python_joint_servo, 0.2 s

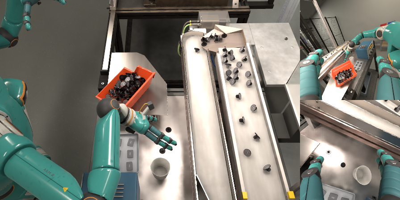R joints 22 87 -11 132 -141 88 -26, 445 -459 151, 54 -45 -71, -33 -89 31, 126, tips 0 -75 146, 12 74 147, -12 74 147. L joints 58 31 7 114 -65 81 -136, 386 55 416, -16 -98 -7, -92 18 -36, 126, tips 0 75 145, 12 -74 147, -12 -74 147. Torso joints 457. Camera 100 -783 1016, 39 43 -82, 72 -70 -2
right.servo_j([0.384, 1.518, -0.200, 2.302, -2.452, 1.537, -0.452])
right.gripper.move(0.126)
right.move_thumb(0.000, -0.075, 0.146)
right.move_index(0.012, 0.074, 0.147)
right.move_middle(-0.012, 0.074, 0.147)
left.servo_j([1.007, 0.548, 0.124, 1.988, -1.129, 1.412, -2.367])
left.gripper.move(0.126)
left.move_thumb(0.000, 0.075, 0.145)
left.move_index(0.012, -0.074, 0.147)
left.move_middle(-0.012, -0.074, 0.147)
torso.move(0.457)

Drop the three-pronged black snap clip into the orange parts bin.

right.servo_j([0.418, 1.551, -0.337, 2.341, -2.596, 1.557, -0.321])
left.servo_j([1.004, 0.547, 0.123, 1.987, -1.129, 1.413, -2.368])
